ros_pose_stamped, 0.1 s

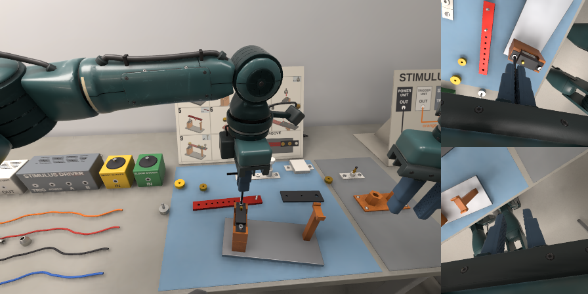R 278 -318 1040, -1 0 -100, -36 -93 1, 26. L 380 -79 1009, 0 0 -100, -100 -2 0, 3. Base. Head -6 37. Camera 115 -9 1302, 79 -8 -60, -10 -100 0
right_pose: {position: {x: 0.2775, y: -0.3176, z: 1.0404}, orientation: {x: 0.983, y: -0.185, z: -0.002, w: 0.002}}
right_gripper: {position: 0.0262}
left_pose: {position: {x: 0.3803, y: -0.0795, z: 1.0086}, orientation: {x: 0.713, y: -0.701, z: -0.001, w: 0.002}}
left_gripper: {position: 0.0033}
base: {forward: 0.0000, left: 0.0000, turn_left: 0.000}
head: {pan: -0.100, tilt: 0.650}

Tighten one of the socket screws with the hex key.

right_pose: {position: {x: 0.2777, y: -0.3175, z: 1.0403}, orientation: {x: 0.983, y: -0.185, z: -0.003, w: 0.002}}
left_pose: {position: {x: 0.3801, y: -0.0795, z: 1.0067}, orientation: {x: 0.533, y: -0.846, z: -0.001, w: 0.001}}
left_gripper: {position: 0.0000}
head: {pan: -0.101, tilt: 0.650}
